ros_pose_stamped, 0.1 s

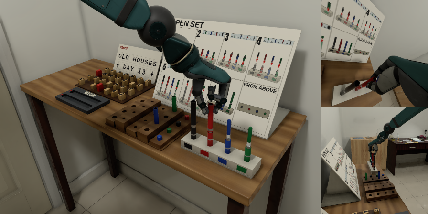R 676 -249 934, 2 0 -100, 91 -41 1, 1, tips 16 34 124, 16 57 125, 7 45 62. Camera 322 -692 1257, 39 78 -48, 88 -48 -7
pose: {position: {x: 0.6758, y: -0.2486, z: 0.9343}, orientation: {x: 0.839, y: 0.544, z: 0.008, w: 0.003}}
gripper: {position: 0.0014}
thumb: {thumb_x: 0.0163, thumb_y: 0.0344, thumb_z: 0.1239}
index: {index_x: 0.0160, index_y: 0.0568, index_z: 0.1252}
middle: {middle_x: 0.0067, middle_y: 0.0448, middle_z: 0.0625}

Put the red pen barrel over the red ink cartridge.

pose: {position: {x: 0.6752, y: -0.2478, z: 0.9322}, orientation: {x: 0.839, y: 0.544, z: 0.006, w: 0.003}}
gripper: {position: 0.0000}
thumb: {thumb_x: 0.0176, thumb_y: 0.0455, thumb_z: 0.1207}
index: {index_x: 0.0179, index_y: 0.0443, index_z: 0.1206}
